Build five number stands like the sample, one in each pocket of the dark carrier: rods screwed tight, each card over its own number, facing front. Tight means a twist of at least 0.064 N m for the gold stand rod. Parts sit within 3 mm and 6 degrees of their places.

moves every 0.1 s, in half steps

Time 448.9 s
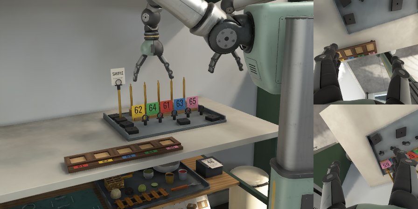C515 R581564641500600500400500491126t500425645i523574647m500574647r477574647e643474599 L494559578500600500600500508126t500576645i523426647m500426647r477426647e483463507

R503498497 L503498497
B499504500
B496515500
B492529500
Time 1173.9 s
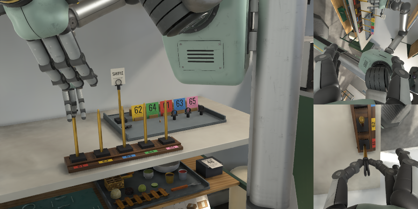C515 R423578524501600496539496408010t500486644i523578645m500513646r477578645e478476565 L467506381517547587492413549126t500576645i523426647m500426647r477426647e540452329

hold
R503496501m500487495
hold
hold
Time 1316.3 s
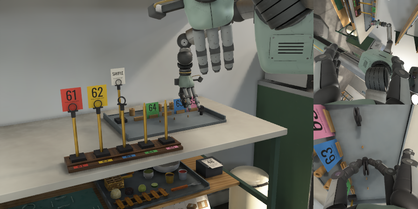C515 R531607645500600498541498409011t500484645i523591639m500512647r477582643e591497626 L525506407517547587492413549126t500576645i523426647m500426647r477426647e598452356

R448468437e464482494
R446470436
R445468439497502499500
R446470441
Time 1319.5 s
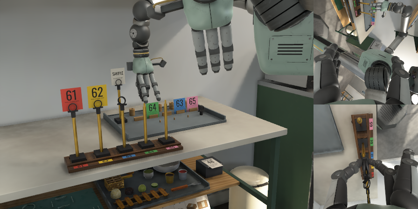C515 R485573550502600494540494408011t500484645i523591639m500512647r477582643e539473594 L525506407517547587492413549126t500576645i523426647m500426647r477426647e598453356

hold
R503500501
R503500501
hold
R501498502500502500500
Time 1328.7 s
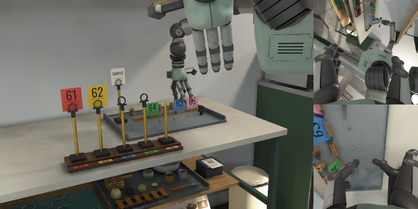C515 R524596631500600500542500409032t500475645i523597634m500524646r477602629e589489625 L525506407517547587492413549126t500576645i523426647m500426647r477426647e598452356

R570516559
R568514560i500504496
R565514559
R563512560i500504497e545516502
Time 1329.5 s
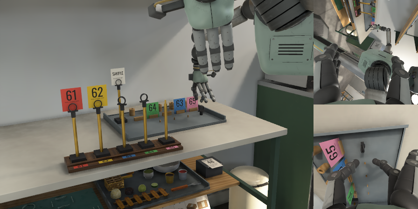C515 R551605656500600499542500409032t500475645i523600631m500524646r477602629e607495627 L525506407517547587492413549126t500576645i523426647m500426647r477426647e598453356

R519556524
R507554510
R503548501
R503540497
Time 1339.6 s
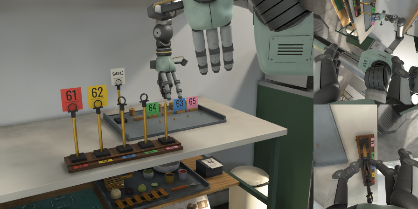C515 R506573560501600494540494408011t500485645i523582643m500514647r477582643e556474610 L525506407517547587492413549126t500576645i523426647m500426647r477426647e598453356

R502504499
R502506499
R502508499
R503508501
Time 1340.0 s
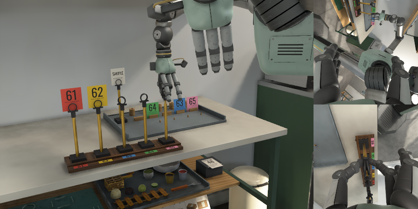C515 R506575560501600494540494408011t500485645i523582643m500514647r477582643e555474609 L525506407517547587492413549126t500576645i523426647m500426647r477426647e598453356

R503508503
R503508503
R503506501
R503506501
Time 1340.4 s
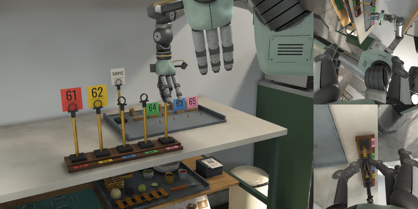C515 R506577560501600494540494408011t500485645i523582643m500514647r477582643e555475609 L525506407517547587492413549126t500576645i523426647m500426647r477426647e598453356

R504508500
R504506500
R503504501
hold
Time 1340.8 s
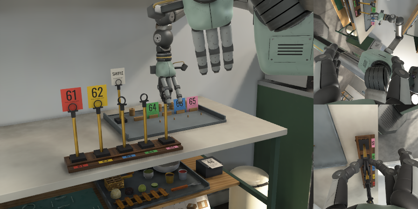C515 R506578560501600494540494408011t500485645i523582643m500514647r477582643e555476609 L525506407517547587492413549126t500576645i523426647m500426647r477426647e598453356

hold
hold
Rt500502500m500494498r500499501
Rt500489504i500497501m500510503r500497501
Rt500467507i500495503m500530506r500495503
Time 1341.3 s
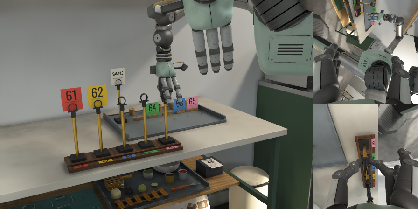C515 R506578560501600494540494408020t500481647i523581644m500518648r477580644e555476609 L525506407517547587492413549126t500576645i523426647m500426647r477426647e598453356

Rt500451503i500493503m500546504r500493503
Rt500450497i500494503m500541500
Rt500467494m500525497
Rt500481494m500520494r500498501
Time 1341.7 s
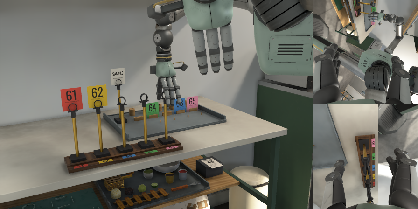C515 R506578560501600494540494408113t500432648i523575647m500563650r477575646e555476609 L525506407517547587492413549126t500576645i523426647m500426647r477426647e598453356

Rt500489496i500499500
Rt500493497
R503496501t500501499i500496500m500499499r500496500
R503492501t500506500i500493500m500494500r500493500
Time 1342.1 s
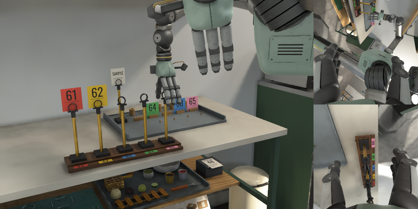C515 R506578560501600494540494408126t500427646i523571647m500571647r477571647e555476609 L525506407517547587492413549126t500576645i523426647m500426647r477426647e598453356

R503484501t500509500i500491500m500490500r500490500
R502476499t500510499i500490499m500490499r500490499
R502468499t500509499i500490499m500490499r500490499
R503456501t500507500i500490500m500490500r500490500
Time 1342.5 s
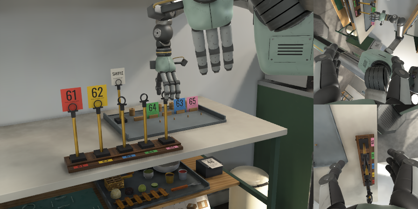C515 R506572560501600494540494408102t500438645i523558646m500558646r477558646e556474610 L525506407517547587492413549126t500576645i523426647m500426647r477426647e598453356

R502446504t500506499i500490500m500490500r500490500
R501440508t500507499i500489500m500489500r500489500e512466497
R501448522t500507499i500488500m500488500r500488500e517460499
R498466540t500508500i500488500m500488500r500488500e525462502
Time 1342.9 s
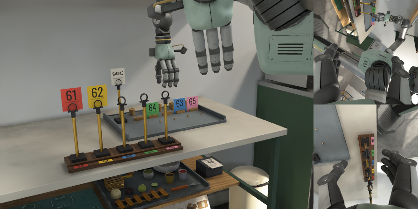C515 R505561563501600494540495408082t500445645i523545646m500545646r477545646e559467610 L525506407517547587492413549126t500576645i523426647m500426647r477426647e598452356

R494486562499500503500t500509500i500488500m500488500r500488500
R490502581t500510500i500489500m500488500r500488500
R492514591499498503500t500510500i500489500m500488500r500488500
R496524589t500510500i500488500m500488500r500488500
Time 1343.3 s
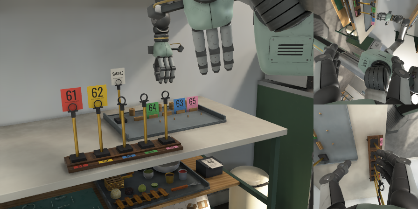C515 R503562580499600493541494409058t500455645i523532647m500531647r477531647e566467614 L525506407517547587492413549126t500576645i523426647m500426647r477426647e598453356

R502530584502500504500t500510500i500489500m500490500r500490500
R511538578501500506500t500511500i500495500m500495500r500495500
R520542574t500511500i500496500m500497500r500496500
R524546575500498504500t500512500r500498500
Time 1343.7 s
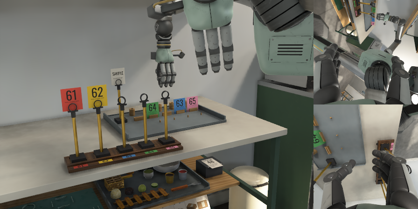C515 R505571597496600493541495409039t500467645i523524647m500524647r477523646e574473619 L525506407517547587492413549126t500576645i523426647m500426647r477426647e598453356

R522548575500500504500t500501500i500499500r500499500
R521552574500500504500t500504499i500497500m500497500r500497500
R521552574501500506500t500502500i500499500m500499500r500499500e533540516
R521554574501500506500t500505500r500501500
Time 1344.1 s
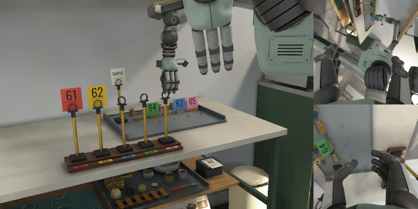C515 R510582613493599492542496409033t500471645i523522647m500522647r477521646e582480623 L525506407517547587492413549126t500576645i523426647m500426647r477426647e598453356

R523548573500498504500t500505500i500501500m500501500r500501500
R527544576500498504500t500501500i500499500m500499500r500499500
R528536579500500504500t500505498i500497499m500497499r500497499e528532509
R532526582500500504500t500501500i500501500m500501500r500501500
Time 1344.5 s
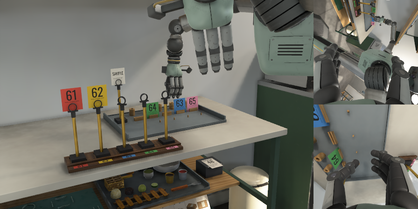C515 R515591630490599492543497410028t500475644i523521646m500521646r477521646e587487625 L525506407517547587492413549126t500576645i523426647m500426647r477426647e598453356

R534518581502500504500t500501500r500501500
R534514581502500504500t500500501
R531514580i500501500m500501500
R530516583500500504500
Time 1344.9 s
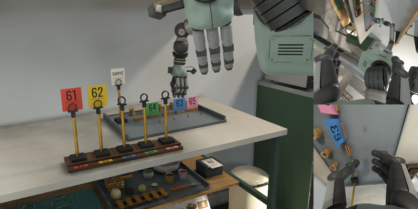C515 R522595648488599492543498410029t500475645i523523646m500523646r477522646e591490626 L525506407517547587492413549126t500576645i523426647m500426647r477426647e598453356

R527516580e496522500
R530516583
R525518576501500502500
R513522564
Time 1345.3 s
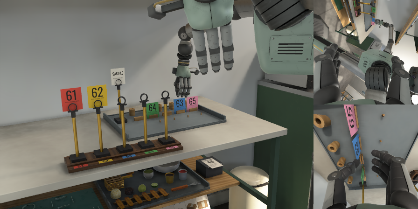C515 R527599665486599491543498410029t500476645i523523646m500523646r477522646e588494625 L525506407517547587492413549126t500576645i523426647m500426647r477426647e598452356

R504528544
R502538523
R501540508
R502532499
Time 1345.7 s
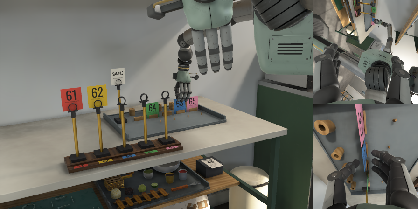C515 R527608670486599491543498410029t500476645i523523646m500523646r477522646e580501623 L525506407517547587492413549126t500576645i523426647m500426647r477426647e598452356

R501522497
R502512499
R504506498
hold
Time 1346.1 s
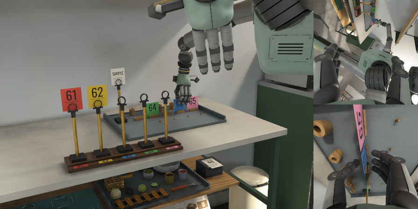C515 R527611670486599492543498410029t500476645i523523646m500523646r477522646e579503622 L525506407517547587492413549126t500576645i523426647m500426647r477426647e598452356

hold
R502498499
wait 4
R501498497
R500498496
hold
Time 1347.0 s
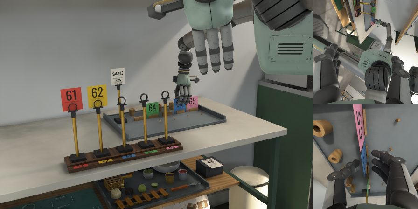C515 R527611670486599492543499410029t500476645i523523646m500523646r477522646e579503622 L525506407517547587492413549126t500576645i523426647m500426647r477426647e598452356

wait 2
Rt500504500i500497500m500497500r500497500
Rt500505500i500496500m500496500r500496500
Rt500505500i500496500m500496500
Rt500505500i500496500m500496500r500496500
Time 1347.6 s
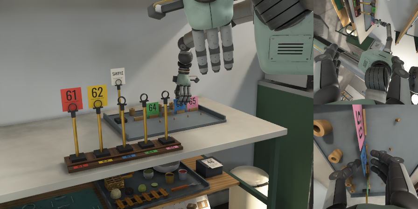C515 R527611670486599492543499410022t500479645i523519646m500519646r477519646e579503622 L525506407517547587492413549126t500576645i523426647m500426647r477426647e598452356

Rt500505500i500496500m500496500r500496500
Rt500505500i500496500m500496500r500496500
Rt500505500i500496500m500496500r500496500
Rt500505500i500496500m500496500r500496500
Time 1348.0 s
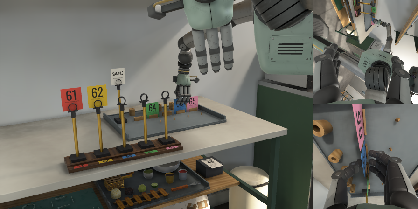C515 R527611670486599492543498410013t500485645i523515646m500515646r477514646e579503622 L525506407517547587492413549126t500576645i523426647m500426647r477426647e598452356

Rt500505500i500496500m500496500r500496500
Rt500505500i500495500m500495500r500496500
Rt500505500i500495500m500495500r500496500
Rt500505500i500495500m500495500r500496500
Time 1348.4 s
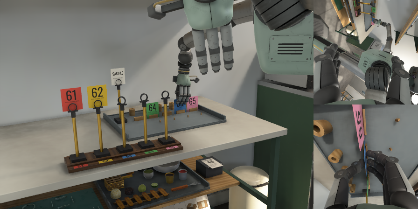C515 R527611670486599492543498410002t500490645i523510646m500510647r477510646e579503622 L525506407517547587492413549126t500576645i523426647m500426647r477426647e598452356

Rt500504500i500495500m500495500r500496500
Rt500501500i500495500m500495500r500495500
Rt500503498i500499499m500499499r500499499
Rt500508496i500498498m500498498r500498498
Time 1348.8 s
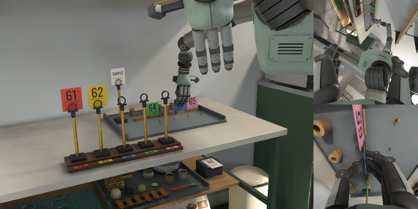C515 R527610670486599492543499410000t500491646i523507647m500507647r477507647e579503622 L525506407517547587492413549126t500576645i523426647m500426647r477426647e598452356

Rt500512494i500497498m500497498r500497498
Ri500496498m500495498
Ri500495498r500496498
hold
hold
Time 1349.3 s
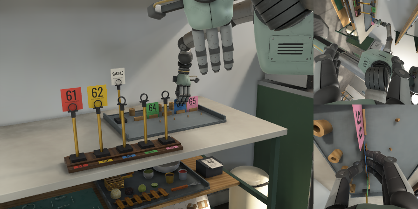C515 R527611670486599492543498410000t500493644i523507646m500507646r477508646e579503622 L525506407517547587492413549126t500576645i523426647m500426647r477426647e598452356

R502494499
R502488499
R501480497
R501474497
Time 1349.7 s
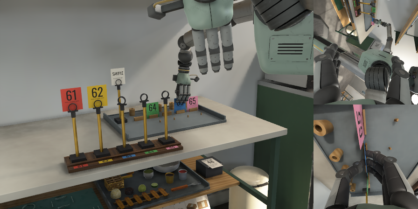C515 R527609670486599492543498410000t500493644i523507646m500507646r477508646e580502623 L525506407517547587492413549126t500576645i523426647m500426647r477426647e598452356

R501466497
R501460493500502500500
R502458479500510500500
R502460464497518499500
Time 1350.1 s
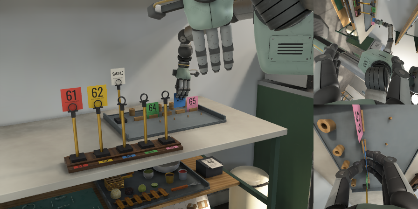C515 R527601668486599492540499408000t500493644i523507646m500507646r477508646e585497624 L525506407517547587492413549126t500576645i523426647m500426647r477426647e598452356

R498464446497526499500
R490466432497528499500
R476470430498524501500
R463476431498516501500
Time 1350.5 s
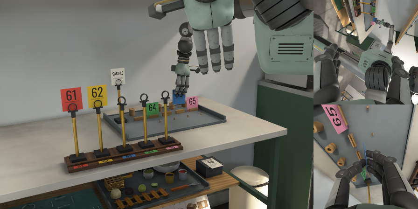C515 R524594655485599494522497403000t500493644i523507646m500507646r477508646e595493626 L525506407517547587492413549126t500576645i523426647m500426647r477426647e598452356

R452480431497512499500e481488497
R449480435499508498500
R448482436500506500500
R446482432498506501500
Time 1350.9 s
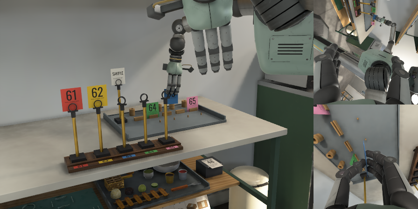C515 R513590641485599494515497401000t500493644i523507646m500507646r477508646e590491625 L525506407517547587492413549126t500576645i523426647m500426647r477426647e598453356

R446482432498508501500
R447480434498508501500
R446478432498508501500
R448478436500508500500
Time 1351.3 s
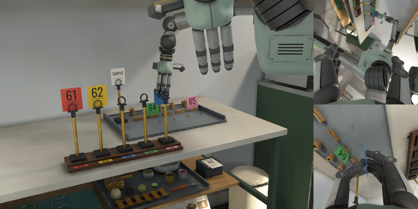C515 R501586627484599494509496401000t500493644i523507646m500507646r477508646e582491624 L525506407517547587492413549126t500576645i523426647m500426647r477426647e598452356

R449480433499506498500e447488484
R449482435498506501500
R447480434498508501500
R450482432500508500500
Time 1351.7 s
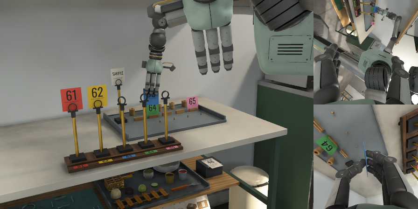C515 R489582612484599494504495400000t500493644i523507646m500507646r477508646e571489620 L525506407517547587492413549126t500576645i523426647m500426647r477426647e598453356

R450478432500508500500
R458476433500508500500
R461468432498508501500
R467464429498508501500e457480473
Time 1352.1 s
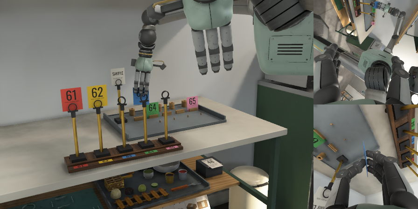C515 R479577598484599495498495400000t500493644i523507646m500507646r477508646e560488615 L525506407517547587492413549126t500576645i523426647m500426647r477426647e598453356

R471456430498510501500
R475454434500510500500e464470472
R480452435500510500500t500509496m500494497r500496499e465462470
R479450433498510501500e465454465
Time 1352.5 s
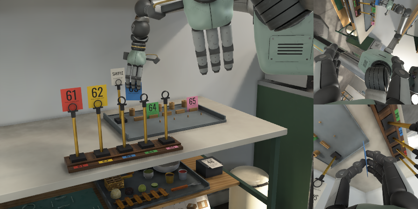C515 R473568583483599496490494401000t500493644i523507646m500507646r477508646e552481609 L525506407517547587492413549126t500576645i523426647m500426647r477426647e598452356

R480450435498510501500e466456463
R478450435497510499500e464454457
R475450432497510499500e463454451
R475452432500510500500
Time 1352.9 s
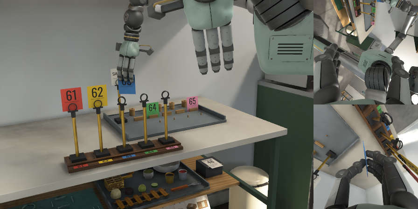C515 R467557568483598496483493402000t500493644i523507646m500507646r477508646e545471600 L525506407517547587492413549126t500576645i523426647m500426647r477426647e598452356

R482460434500510500500
R486464434498508501500e473472457
R495476439e479468461
R504486444500502500500
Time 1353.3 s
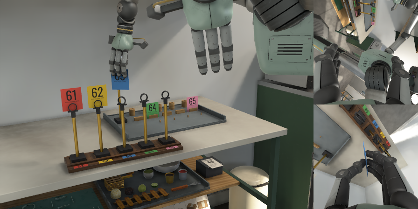C515 R463550554483598497477493403000t500493644i523507646m500507646r477508646e539465591 L525506407517547587492413549126t500576645i523426647m500426647r477426647e598452356

R509498452500502500500
R512502458
R511504467
R508504474
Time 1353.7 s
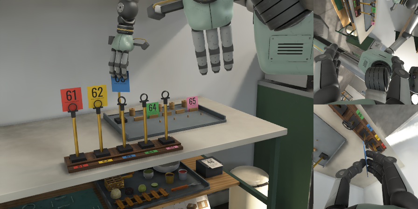C515 R465550544483599497476493403000t500493644i523507646m500507646r477508646e537464587 L525506407517547587492413549126t500576645i523426647m500426647r477426647e598452356

R506502484
R505500491
R503500497
hold
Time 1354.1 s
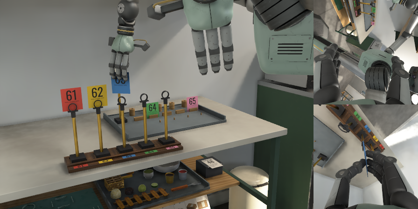C515 R465551541483599497476493403000t500493644i523507646m500507646r477508646e536465586 L525506407517547587492413549126t500576645i523426647m500426647r477426647e598452356

hold
R504498500
hold
hold
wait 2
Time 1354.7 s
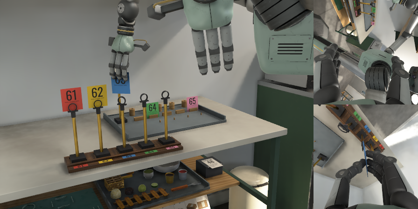C515 R465551541483599497476493403000t500493644i523507646m500507646r477508646e536465586 L525506407517547587492413549126t500576645i523426647m500426647r477426647e598452356

R503500503
R504500505
hold
hold
R503498503t500508497i500494498r500495498
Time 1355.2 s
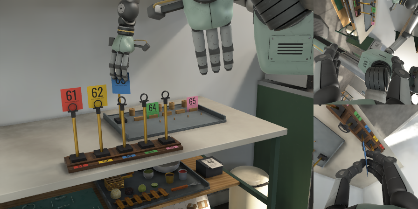C515 R465551541483598497476493403000t500493644i523507646m500507646r477508646e536465586 L525506407517547587492413549126t500576645i523426647m500426647r477426647e598452356

hold
hold
R503500501
R503504503498502501500
